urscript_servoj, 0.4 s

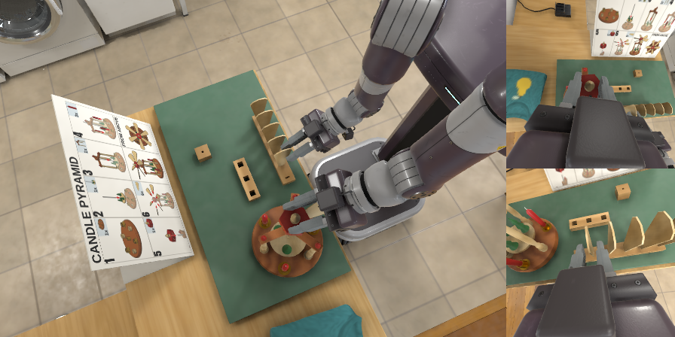R joints -41 53 59 81 36 -63 10, 416 -40 103, 80 -1 -60, -2 -100 0, 24. L joints -1 15 47 108 -13 -40 3, 508 154 297, 75 -15 -64, -20 -98 0, 34. Torso joints 901. Camera 610 260 932, -10 -33 -94, -92 39 -4
servoj([-0.7079, 0.9178, 1.0352, 1.4195, 0.6347, -1.1060, 0.1721]) # right
rq_move(191) # right
servoj([-0.0090, 0.2632, 0.8192, 1.8832, -0.2228, -0.7025, 0.0459]) # left
rq_move(162) # left
set_torso([0.901])

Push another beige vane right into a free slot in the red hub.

servoj([-0.6514, 0.9978, 0.9942, 1.3325, 0.5972, -1.0728, 0.1311]) # right
servoj([-0.0081, 0.2605, 0.8202, 1.8863, -0.2230, -0.7040, 0.0453]) # left
